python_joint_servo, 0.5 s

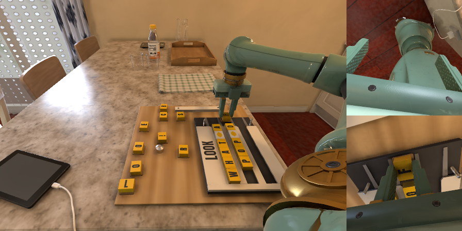R joints 58 96 -47 99 134 -113 -93, 371 -549 54, -3 4 -100, -70 -71 -1, 26. L joints 148 46 -86 114 -96 139 -156, 320 189 315, 0 0 -100, 0 -100 0, 110. Torso joints 275. Base. Head -45 36. Camera 154 -62 405, 57 -57 -59, -71 -71 0
right.servo_j([1.019, 1.674, -0.818, 1.735, 2.335, -1.972, -1.628])
right.gripper.move(0.026)
left.servo_j([2.579, 0.796, -1.505, 1.982, -1.669, 2.432, -2.724])
left.gripper.move(0.110)
torso.move(0.275)
base.move(0.000, 0.000, 0.000)
head.move(-0.785, 0.628)

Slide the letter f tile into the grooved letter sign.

right.servo_j([1.009, 1.714, -0.855, 1.798, 2.280, -1.870, -1.652])
right.gripper.move(0.000)
